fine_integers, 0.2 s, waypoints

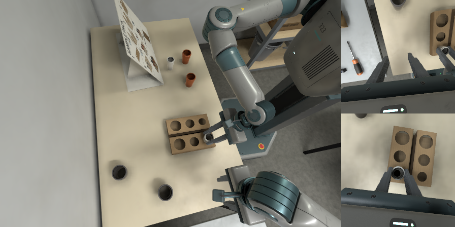R 529 207 66, 41 2 -91, 3 -100 0, 36. L 556 415 177, 0 0 -100, 3 -100 0, 61. Camera 765 365 779, -12 -38 -92, -99 15 6
52895,20665,6608,-30627,-521,-6528,3597,55593,41459,17693,31405,541,-63,6118

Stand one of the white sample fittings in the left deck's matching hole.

52918,20333,7790,-30712,-534,-6467,6797,55675,41523,17584,31406,544,-71,6118
